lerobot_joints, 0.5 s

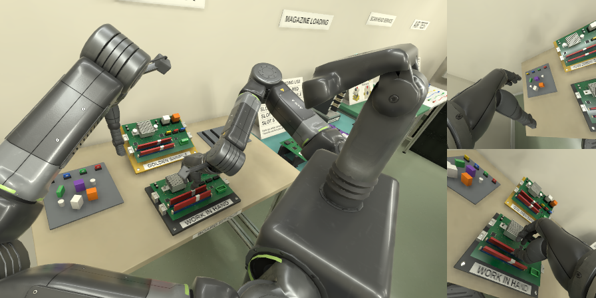R joints 111 19 -106 131 65 -98 130, 372 -57 108, 6 -3 -100, 95 -31 7, 15, tips 15 32 125, 24 61 126, 6 62 125, -10 41 65, -22 39 59. L joints 102 36 -57 108 72 -110 62, 462 144 323, 0 0 -100, -100 0 0, 96, tips 15 12 123, 21 -106 124, 4 -106 125, -13 -107 122, -28 -104 102. Torso joints 270. Camera 53 357 638, 39 -71 -59, -80 -58 16
{"right_j1.pos": 111.4, "right_j2.pos": 18.9, "right_j3.pos": -106.3, "right_j4.pos": 131.5, "right_j5.pos": 64.8, "right_j6.pos": -98.0, "right_j7.pos": 130.0, "right_grip.pos": 15, "right_thumb_x.pos": 15.2, "right_thumb_y.pos": 31.9, "right_thumb_z.pos": 124.7, "right_index_x.pos": 23.6, "right_index_y.pos": 61.2, "right_index_z.pos": 125.7, "right_middle_x.pos": 6.3, "right_middle_y.pos": 61.6, "right_middle_z.pos": 125.1, "right_ring_x.pos": -10.1, "right_ring_y.pos": 40.6, "right_ring_z.pos": 65.4, "right_little_x.pos": -21.6, "right_little_y.pos": 39.3, "right_little_z.pos": 59.3, "left_j1.pos": 101.7, "left_j2.pos": 36.0, "left_j3.pos": -57.2, "left_j4.pos": 108.3, "left_j5.pos": 72.0, "left_j6.pos": -110.4, "left_j7.pos": 62.4, "left_grip.pos": 100, "left_thumb_x.pos": 15.1, "left_thumb_y.pos": 12.0, "left_thumb_z.pos": 123.1, "left_index_x.pos": 21.1, "left_index_y.pos": -105.7, "left_index_z.pos": 124.2, "left_middle_x.pos": 4.0, "left_middle_y.pos": -106.2, "left_middle_z.pos": 125.3, "left_ring_x.pos": -12.5, "left_ring_y.pos": -106.9, "left_ring_z.pos": 121.5, "left_little_x.pos": -28.1, "left_little_y.pos": -104.4, "left_little_z.pos": 102.2, "t1.pos": 270.5}

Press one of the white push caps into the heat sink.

{"right_j1.pos": 121.4, "right_j2.pos": 32.8, "right_j3.pos": -97.2, "right_j4.pos": 133.3, "right_j5.pos": 76.0, "right_j6.pos": -96.7, "right_j7.pos": 112.5, "right_grip.pos": 15, "right_thumb_x.pos": 15.2, "right_thumb_y.pos": 31.3, "right_thumb_z.pos": 124.7, "right_index_x.pos": 24.3, "right_index_y.pos": 61.0, "right_index_z.pos": 125.7, "right_middle_x.pos": 6.3, "right_middle_y.pos": 61.8, "right_middle_z.pos": 125.1, "right_ring_x.pos": -10.1, "right_ring_y.pos": 40.6, "right_ring_z.pos": 65.1, "right_little_x.pos": -21.1, "right_little_y.pos": 39.0, "right_little_z.pos": 59.5, "left_j1.pos": 101.8, "left_j2.pos": 35.9, "left_j3.pos": -57.2, "left_j4.pos": 108.2, "left_j5.pos": 72.0, "left_j6.pos": -110.5, "left_j7.pos": 62.5, "left_grip.pos": 100, "left_thumb_x.pos": 15.1, "left_thumb_y.pos": 12.0, "left_thumb_z.pos": 123.1, "left_index_x.pos": 21.1, "left_index_y.pos": -105.7, "left_index_z.pos": 124.2, "left_middle_x.pos": 4.0, "left_middle_y.pos": -106.2, "left_middle_z.pos": 125.3, "left_ring_x.pos": -12.5, "left_ring_y.pos": -106.9, "left_ring_z.pos": 121.5, "left_little_x.pos": -28.1, "left_little_y.pos": -104.4, "left_little_z.pos": 102.2, "t1.pos": 270.3}
